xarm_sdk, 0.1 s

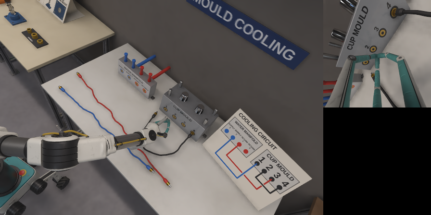R 685 -716 56, 88 -20 -44, -43 10 -90, 0, tips 0 -4 199, 4 3 199, -3 3 200. Base. Camera 62 -832 1030, 57 16 -81, 49 -85 18
arm.set_servo_cartesian([684.9, -716.3, 55.6, -116.2, 0.2, -102.8])
arm.set_gripper_position(0)
arm.move_thumb(0.0, -3.7, 198.7)
arm.move_index(4.4, 2.6, 199.3)
arm.move_middle(-3.4, 3.1, 199.5)
base.move(0.0, 0.0, 0.0)

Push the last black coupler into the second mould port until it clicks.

arm.set_servo_cartesian([677.5, -696.5, 70.8, -119.0, 0.0, -100.0])
arm.set_gripper_position(49)
arm.move_thumb(0.0, -19.9, 198.6)
arm.move_index(15.9, 9.6, 198.2)
arm.move_middle(-16.0, 9.0, 198.5)
base.move(0.2, 0.0, 0.0)
